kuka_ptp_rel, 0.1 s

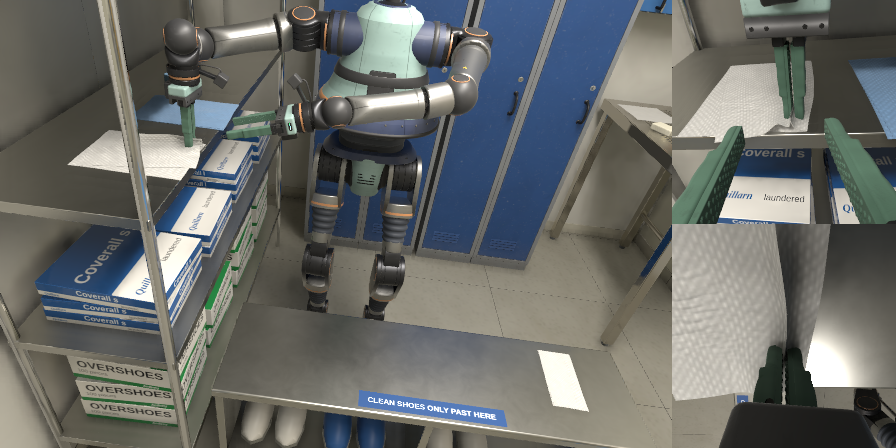R joints 67 65 -50 88 -101 109 -67, 448 -425 1064, 0 -1 -100, -100 9 0, 2. L joints 83 -8 -96 66 -40 12 -56, 450 -317 1112, 9 -96 -25, -100 -9 0, 64. Torso joints 421. Camera 1379 -42 1541, -82 -2 -58, -10 99 9

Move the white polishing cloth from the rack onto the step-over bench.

R: PTP_REL {A1 0.51, A2 -0.27, A3 0.10, A4 0.29, A5 0.16, A6 0.68, A7 0.54}
R: GRIP(5.0)
